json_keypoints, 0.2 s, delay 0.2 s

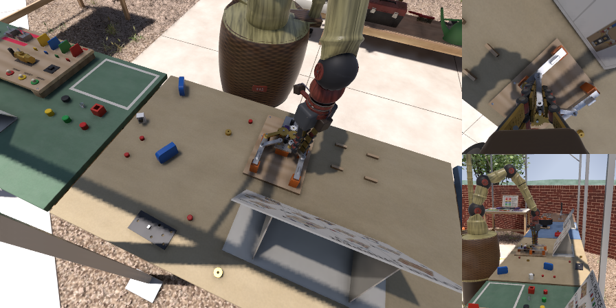R 525 113 928, 0 -1 -100, 51 -86 1, 11. Base. Camera 950 -89 1501, -55 -1 -83, -7 100 4
{"arm": {"points": [524.4, 113.7, 1047.5, 516.8, 126.3, 927.4, 532.7, 99.8, 927.6]}, "base": [0.0, 0.0, 0.000]}

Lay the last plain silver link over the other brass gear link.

{"arm": {"points": [524.3, 113.1, 1037.5, 513.0, 133.0, 917.5, 536.6, 93.7, 917.5]}, "base": [0.2, 0.1, 0.000]}
